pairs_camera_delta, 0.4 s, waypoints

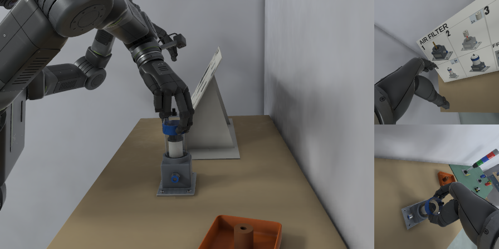R -27 0 832, 4 96 26, 59 19 -78, 44, tips 14 17 124, 24 76 126, 6 76 125, -10 43 56, -22 42 51. L -101 -218 1282, 4 97 26, -97 10 -21, 96, tips 15 12 123, 21 -106 124, 4 -106 125, -13 -107 122, -28 -104 102. Base. Camera 357, -4 -96 -26

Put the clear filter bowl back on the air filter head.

R: position x=+0 y=+2 z=+0 rotation rx=+2.2 ry=+51.1 rz=+13.7 grip=-15 thumb thumb_x=+4 thumb_y=+25 thumb_z=-6 index index_x=-1 index_y=-14 index_z=-3 middle middle_x=+0 middle_y=-11 middle_z=-3 ring ring_x=+0 ring_y=+0 ring_z=+0 little little_x=+0 little_y=+0 little_z=+0 | L: position x=+0 y=+0 z=+0 rotation rx=-0.1 ry=+0.0 rz=+0.0 | base forward=+0 left=+0 turn_left=+0.0
